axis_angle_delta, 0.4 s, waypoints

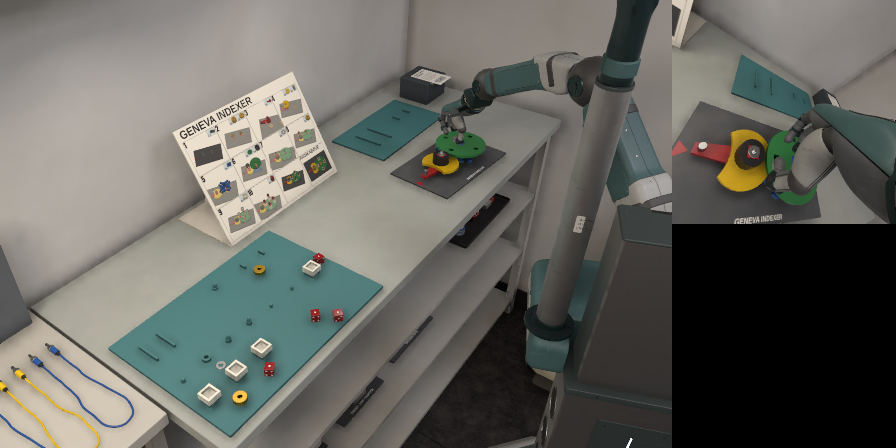R 604 428 99, 0 0 -100, 80 60 0, 16, tips 17 25 106, 17 69 107, 7 43 74. Base. Camera -959 338 960, 77 21 -60, 25 -97 -1

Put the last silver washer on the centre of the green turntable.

position: 0.2 -0.2 0.1; rotation: -0.15 0.67 -0.72 0.5; gripper: 1.6; thumb: 0.0 0.0 0.0; index: 0.0 0.0 0.0; middle: 0.0 0.0 -0.1
base: 0.0 0.0 0.0
